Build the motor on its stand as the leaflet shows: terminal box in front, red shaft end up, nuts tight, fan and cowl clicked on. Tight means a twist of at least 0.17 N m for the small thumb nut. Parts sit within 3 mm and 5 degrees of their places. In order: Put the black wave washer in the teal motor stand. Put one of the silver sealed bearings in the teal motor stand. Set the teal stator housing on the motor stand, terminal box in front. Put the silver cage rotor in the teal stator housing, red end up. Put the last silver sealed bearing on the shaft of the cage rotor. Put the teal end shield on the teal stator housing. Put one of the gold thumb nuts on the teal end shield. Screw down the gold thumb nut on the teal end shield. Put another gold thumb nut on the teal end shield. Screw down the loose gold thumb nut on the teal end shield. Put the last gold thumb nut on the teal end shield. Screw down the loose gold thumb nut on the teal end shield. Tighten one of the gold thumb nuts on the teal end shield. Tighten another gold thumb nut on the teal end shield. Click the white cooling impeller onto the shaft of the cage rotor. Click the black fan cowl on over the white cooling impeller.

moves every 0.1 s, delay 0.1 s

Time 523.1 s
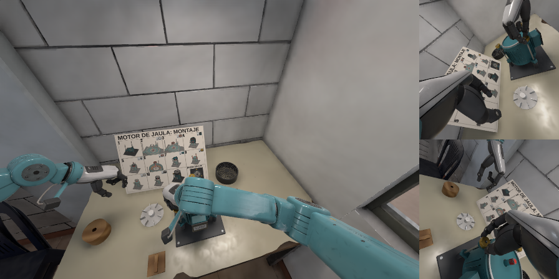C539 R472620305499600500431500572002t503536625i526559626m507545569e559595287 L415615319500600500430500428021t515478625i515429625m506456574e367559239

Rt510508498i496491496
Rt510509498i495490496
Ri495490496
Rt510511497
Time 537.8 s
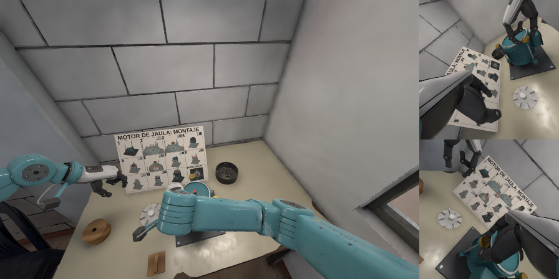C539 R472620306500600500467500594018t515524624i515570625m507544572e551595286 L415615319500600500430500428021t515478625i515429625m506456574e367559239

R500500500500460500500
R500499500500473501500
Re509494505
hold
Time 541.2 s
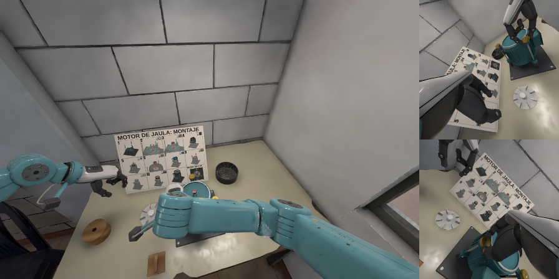C539 R472620305500600501477499597009t512530624i516563625m506545563e548595285 L415615319500600500430500428021t515478625i515429625m506456574e367559239

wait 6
Ri503483494
hold
hold
Rt509519494i502482494
R500500500500500500500
hold
hold
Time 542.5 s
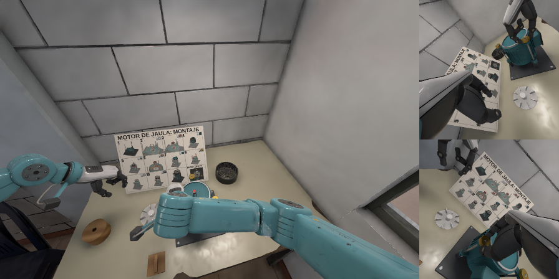C539 R473620306500600501477499597008t514530624i515563625m506545563e548595285 L415615319500600500430500428021t515478625i515429625m506456574e367559239

hold
Ri502484495
Rt503509498i501492498
Rt500499500i500500499
Ri500501500
Rt501498500i500501500
Rt501498500i500502500
Rt501497500i500502500
Ri500502500
Rm500500502
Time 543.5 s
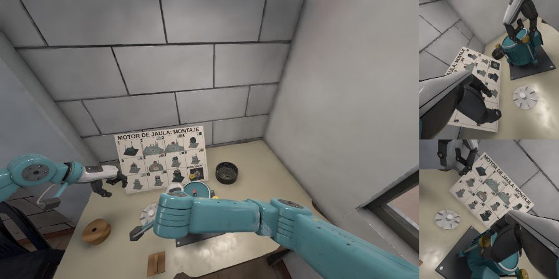C539 R472620305500600501477499597015t514526624i515566625m506545563e548595285 L415615319500600500430500428021t515478625i515429625m506456574e367559239

R499500500500488500500i500502500m500499506
R499500500499470500500t501499500m500500505
R500500500499458500500m500499506
R500500500500454500500m500501504e535484515
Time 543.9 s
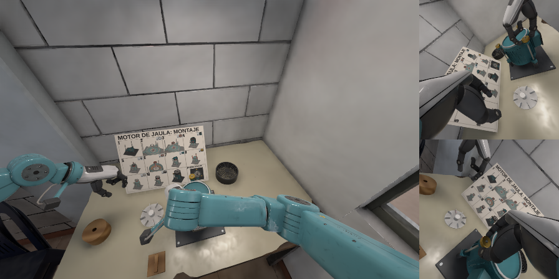C539 R472620305500600500451500587017t515525624i515569625m506544568e553594287 L416615319500600500430500428021t515478625i515429625m506456574e367559239

R500499500500453501500m500500502
R500499500499454501500m500500502
R500499501499466501500m500500502
R500499501500484501500m500500502
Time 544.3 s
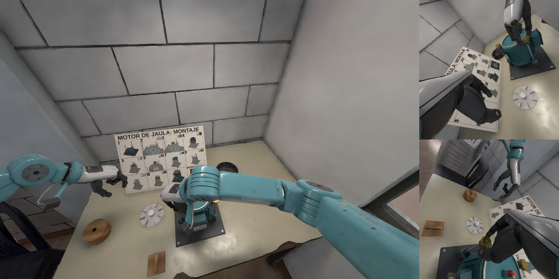C539 R472620305500600500408500539017t515525624i515569625m506544572e565587293 L415615319500600500430500428021t515478625i515429625m506456574e367559239

Rm500500502
hold
hold
R499500500t500502500i500498500m500500501
Rt500504500i500496500
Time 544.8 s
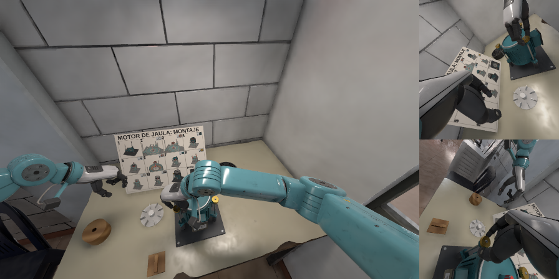C539 R472620305500600500405500532017t515525624i515569625m506544574e567585294 L415616319500600500430500428021t515478625i515429625m506456574e367559239

R499500500
Rt500504500i500496500
Rt500499500i500496500
Ri500496500
Rt500502500i500498500
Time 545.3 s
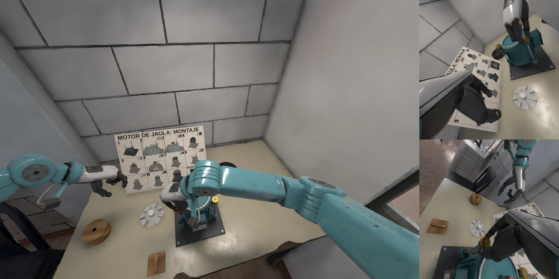C539 R471620305500600500405500532012t515527624i515564626m506544574e566585295 L415616319500600500430500428021t515478625i515429625m506456574e367559239

Rt501507499i501495499m500500498
Rt501510498i501492497m500500497
Rm500500497
Rt500510498i501491498m500500497
Rt501515496i502486496m500500497
R500500500500501500500t501520494i503482494m500500497
R500500501500504500500i503481493m500500497
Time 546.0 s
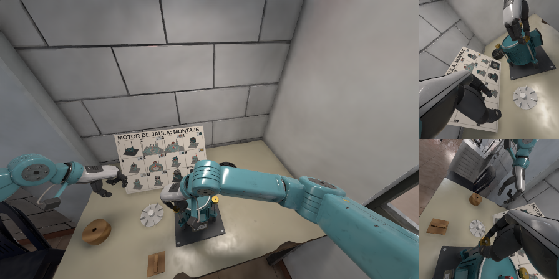C539 R472620305500600500405500533009t515529624i515563625m506544569e566585295 L415615319500600500430500428021t515478625i515429625m506456574e367559239

R500500501500508500500t501520494m500500497
R500500500500513500500m500500497
R500500500500518500500m500500497
R500500501500521500500
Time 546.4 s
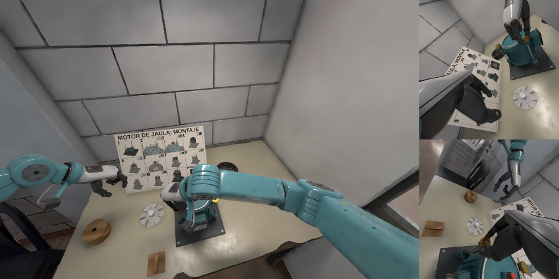C539 R472620305500600500411500546009t514529624i515562625m507544566e566586294 L415615319500600500430500428021t515478625i515429625m506456574e367559239

R500500501500523500500t504520494m500501498
R500500501500524500500
R500500500500524500500t508520494e485506495
R500500500500520500500
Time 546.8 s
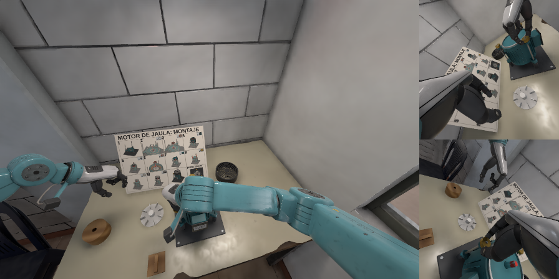C539 R472620306499600500431500573009t510529624i515562625m507545563e561591291 L415615319500600500430500428021t515478625i515429625m506456574e367559239

R499500498500513500500
R498500498500509500500 L500501499
R498500498500508500500t510520494i503483494m500500499
R498500498500508500500
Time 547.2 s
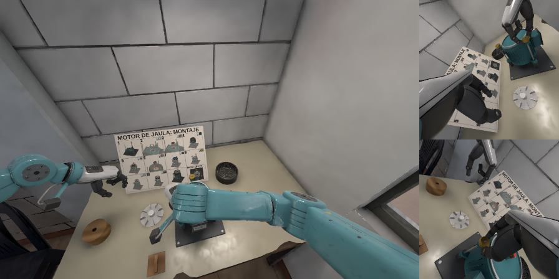C539 R472620306499600500447500585008t510530624i515561625m507545563e557592289 L415616319500600500430500428021t515478625i515429625m506456574e367559239

R498500498500507500500
R498500498500507500500
R498500498500507500500t512521493i502484494
R497500497500507500500
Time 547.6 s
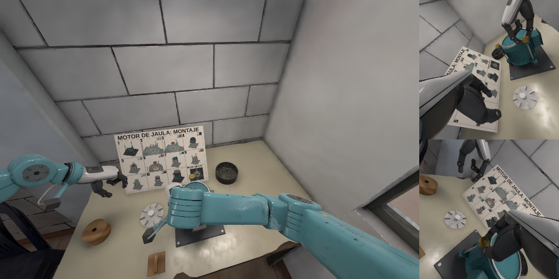C539 R472620306499600500457499590008t509530624i516561625m507545562e554593288 L415616319500600500430500428021t515478625i515429625m506456574e367559239

R496499497500506500500t513520494
R495499497499506500500 L499500500
R495499497499506500500
R495499497500507501500e491499500
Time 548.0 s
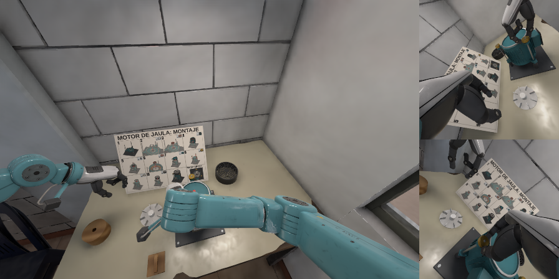C539 R472620306500600500467500594007t510531624i516561624m507545562e551594287 L415616319500600500430500428021t515478625i515429625m506456574e367559239

R495499497500508501500t514519494i502485495e491497502
R494499497500506501500e491497502
hold
hold
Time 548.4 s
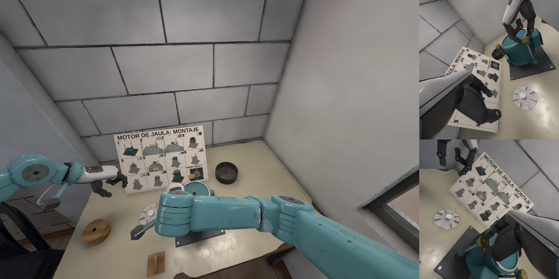C539 R473620306500600501477499597007t510531624i515561625m507545562e549593287 L415615319500600500430500428021t515478625i515429625m506456574e367559239

hold
R499500500500500500500
hold
hold
Rt502515495i502488496
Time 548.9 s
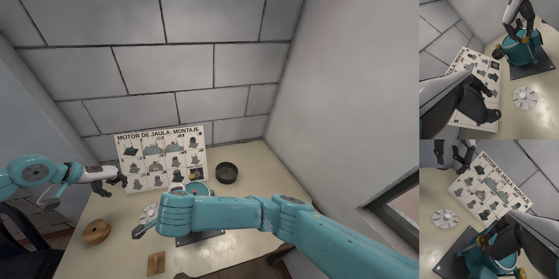C539 R474620306500600501478499598000t514535623i516555623m507545562e549593287 L415615319500600500430500428021t515478625i515429625m506456574e367559239

Rt502514495i502488495
Rt503514495
Rt505512496i502488495
hold
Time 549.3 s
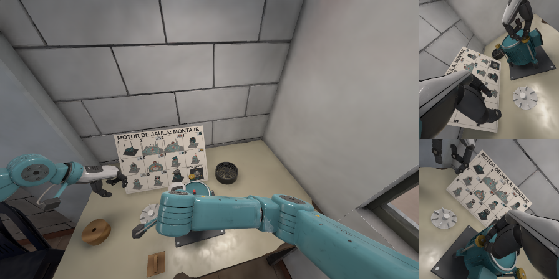C539 R474620307500600501479499598000t511544620i517553623m507545562e549593287 L415615319500600500430500428021t515478625i515429625m506456574e367559239

Rt505503499i501493497m500500502
Rt505492502i500504500m500500504
Rt504481504i498514502m500497508
Rt504479505i498515503m500499506
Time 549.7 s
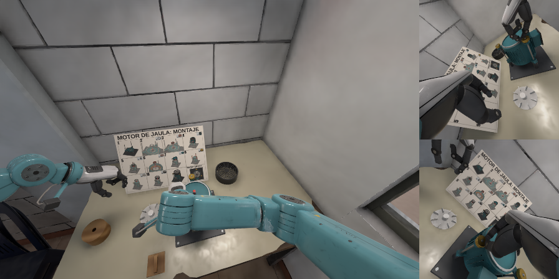C539 R474620307500600501479499598000t511545620i517554623m507545564e549593287 L415615319500600500430500428021t515478625i515429625m506456574e367559239

Rt506481504i499512502m499500506
Rm499501505
Rt501498500i500501500
hold
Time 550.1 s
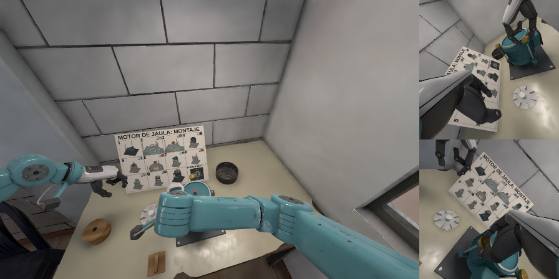C539 R473620306500600501478499597018t516524624i515569626m506544572e549593287 L416616319500600500430500428021t515478625i515429625m506456574e367559239

hold
R500500500500499500500
R498500500499487500500
R496500498499470500500
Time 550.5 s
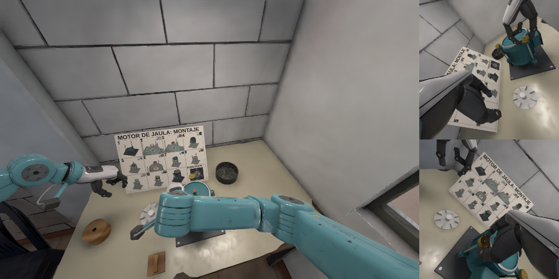C539 R473620306500600501477499597018t515524624i515570626m506544574e549593287 L415615319500600500430500428021t515478625i515429625m506456574e367559239

R497499498500460500500
R499499499500457500500
R500500500499457501500e530482514
R500500501499458501500
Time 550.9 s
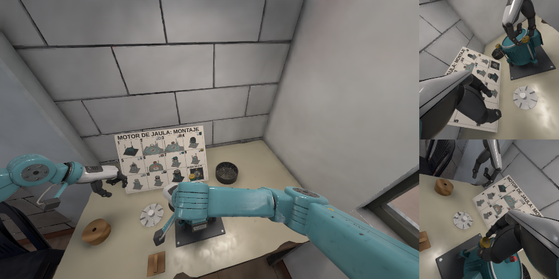C539 R471620305501600500432500574018t515524624i515570626m506544574e560589291 L415615319500600500430500428021t515478625i515429625m506456574e367559239

R500499501500470501500
R500499500500486501500
hold
R500500500
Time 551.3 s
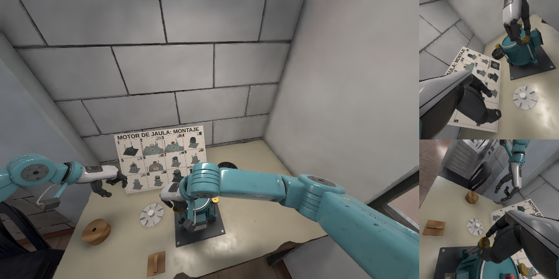C539 R471619305500600500408499539018t515524624i515570626m506544574e566583295 L415615319500600500430500428021t515478625i515429625m506456574e367559239

hold
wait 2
Rt500499501i500503501m500500502
Rt499490502i501513502m500501514
Rt499477502i500525501m498518538
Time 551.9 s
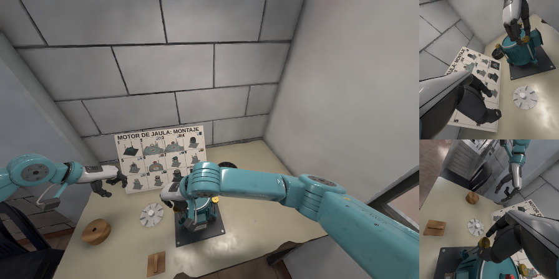C539 R471619305499600500408499539020t515523625i515572626m506543576e566583295 L415615319500600500430500428021t515478625i515429625m506456574e367559239

Rt500470499i504528499m497549547
Rt501475496i506522496m499558533
Rm500538512
Rt500493498i502506498m501521500
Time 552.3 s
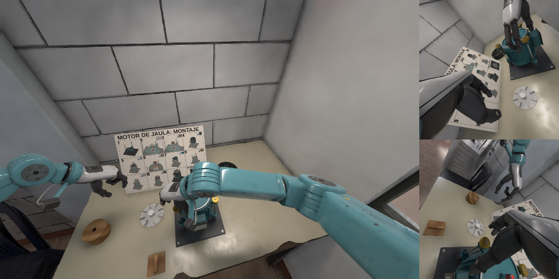C539 R471619305499600500408499539090t515492624i520601626m504593626e566583295 L415615319500600500430500428021t515478625i515429625m506456574e367559239

Rm500509500
Rm500506500
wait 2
R501500499t500507502i501500500m500498500
R501501497t500513502i500494500m500492500
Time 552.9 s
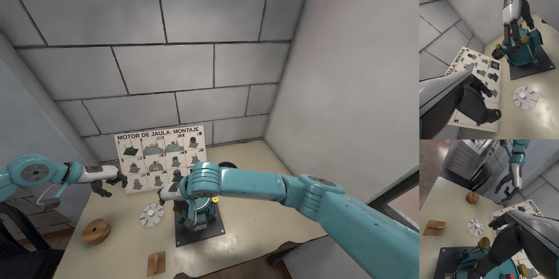C539 R471619305499600500408499539096t515488623i521602625m504606625e566583295 L415615319500600500430500428021t515478625i515429625m506456574e367559239

Rt500516501i500491500m500488500
Ri500491499m500488500
Rt500509499i500491499m500488500
Rt500510500i500489500m500488500
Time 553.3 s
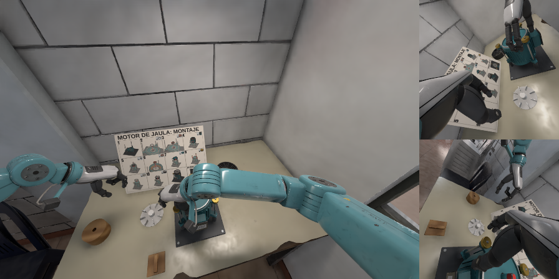C539 R472620304499600500408499539075t515504625i521592626m504595625e567584295 L415615319500600500430500428021t515478625i515429625m506456574e367559239

Rt500514500i500488500m500488500
Rt500513500i500488500m500488500
Rt500510500i500489500m500488500
Rt501506499i500494499m500497499
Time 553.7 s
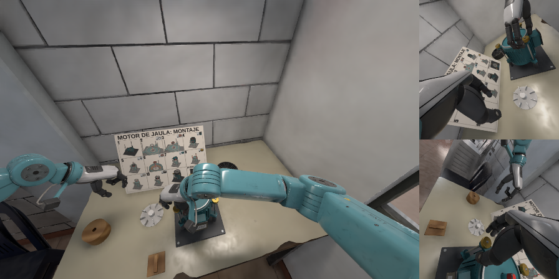C539 R472620304499600500408499539047t515517624i521578625m504580626e567584295 L415615319500600500430500428021t515478625i515429625m506456574e367559239

Rt500498500i500499500m500498500
Rt500499500i500499500m500499500
Rt500505500i500495500m500496500
R500499500t500504500i500496500m500496500
Rt500508500i500492500m500492500
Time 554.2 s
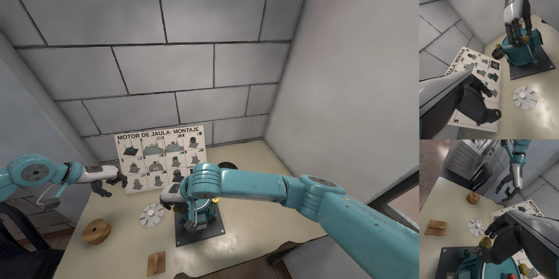C539 R472620304499600500408499539035t515522624i521571625m504573625e567584295 L415615319500600500430500428021t515478625i515429625m506456574e367559239

Rt500507500i500496500m500492500
Rt500503499m500499499
Rt499500500i500499500m500498500
Rt500498500i500496500m500496500
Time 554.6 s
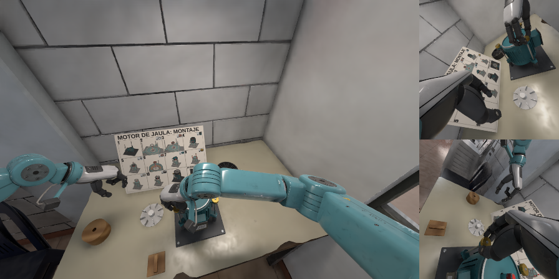C539 R472619304499600500408499539022t515529624i521565625m504566625e567584295 L415615319500600500430500428021t515478625i515429625m506456574e367559239

Rm500496500
Rt500500501i501500500m500501500
Rt500505499i500498499m500500499
Rt501510498i500496499m500498499
Rt500505500i500498500m500496500
